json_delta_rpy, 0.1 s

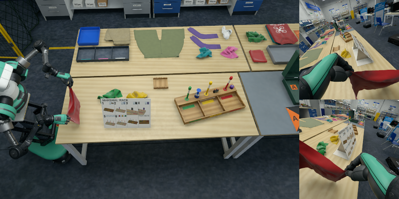R 488 -212 255, 8 41 -91, 100 -7 6, 0, tips 15 44 124, 22 51 126, 7 50 126, -12 47 121, -28 49 110. L 509 32 341, 16 -36 -92, -99 -7 -14, 0, tips 13 -47 123, 23 -50 126, 3 -50 127, -12 -47 122, -27 -49 110. Base. Camera 1069 -1027 1725, 5 53 -84, 100 -9 0

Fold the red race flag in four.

{"right": {"position": {"x": -1.7, "y": -3.2, "z": 3.1}, "rotation": {"roll": -3.1, "pitch": 0.0, "yaw": -0.1}}, "left": {"position": {"x": -2.4, "y": -0.4, "z": -9.8}, "rotation": {"roll": -0.6, "pitch": 0.6, "yaw": -0.9}}}
